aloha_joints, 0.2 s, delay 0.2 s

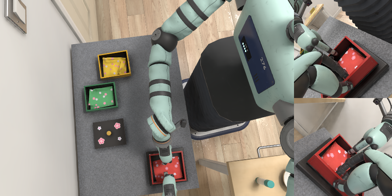R joints 64 1 -61 78 70 -70 14, 393 207 48, 0 0 -100, 12 99 0, 1, tips 13 32 104, 20 46 105, 3 46 105. L joints 46 80 -61 101 138 -65 -67, 404 306 46, 0 0 -100, 13 99 0, 0, tips 13 -32 104, 17 -45 105, 3 -45 105. Torso joints 211. Base. Camera 440 169 918, -3 -21 -98, -97 23 -2
[0.806, 1.399, -1.056, 1.756, 2.406, -1.143, -1.175, 0.00, 0.013, -0.032, 0.104, 0.017, -0.045, 0.105, 0.003, -0.045, 0.105, 1.111, 0.019, -1.073, 1.354, 1.228, -1.230, 0.244, 0.02, 0.013, 0.032, 0.104, 0.020, 0.046, 0.105, 0.003, 0.046, 0.105, 0.211, 0.000, 0.000, 0.000]

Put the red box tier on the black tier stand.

[0.807, 1.399, -1.056, 1.756, 2.405, -1.142, -1.174, 0.13, 0.013, -0.027, 0.104, 0.018, -0.052, 0.105, 0.003, -0.051, 0.105, 1.111, 0.019, -1.073, 1.353, 1.230, -1.230, 0.242, 0.06, 0.013, 0.030, 0.104, 0.022, 0.048, 0.105, 0.003, 0.049, 0.105, 0.211, 0.000, 0.000, 0.000]
